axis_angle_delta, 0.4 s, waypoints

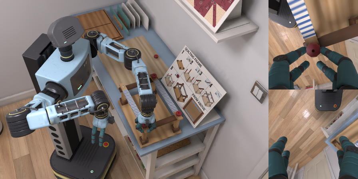R 360 -252 1137, 0 0 -100, 0 100 0, 112, tips 19 -66 131, 19 66 131, -19 66 131, -19 -66 131. L 510 -87 1011, 0 0 -100, 91 41 0, 26, tips 19 21 131, 19 -21 131, -19 -17 130, -19 16 130. Base. Camera 732 -858 2259, -23 61 -76, 93 36 1

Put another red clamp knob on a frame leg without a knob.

right position: 0.0 0.1 0.0; rotation: -0.91 -0.42 0.00 0.1
left position: -1.9 0.3 0.0; rotation: 0.00 0.00 -1.00 61.6; gripper: 1.1; thumb: 0.0 -0.2 -0.1; index: 0.0 0.4 -0.1; middle: 0.0 -0.1 0.0; ring: 0.0 0.0 0.0
base: 0.0 0.0 0.0
